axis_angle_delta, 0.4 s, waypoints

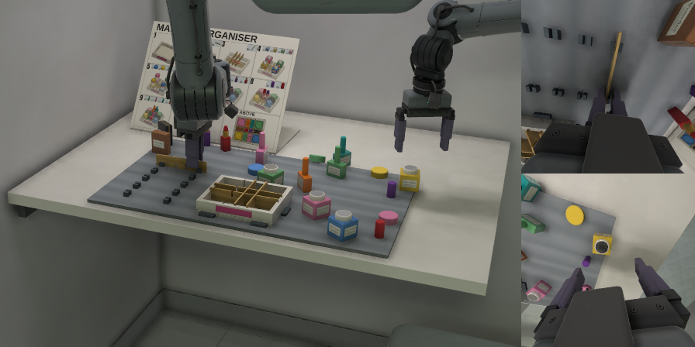R 258 -296 126, 0 0 -100, 0 -100 0, 94. L 420 195 34, 0 0 -100, 89 -46 0, 14. Base. Camera -1319 312 767, 90 -14 -40, -14 -99 3

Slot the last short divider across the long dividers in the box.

right position: 0.0 0.0 0.0
left position: -0.2 0.1 -0.2
base: 0.0 0.0 0.0
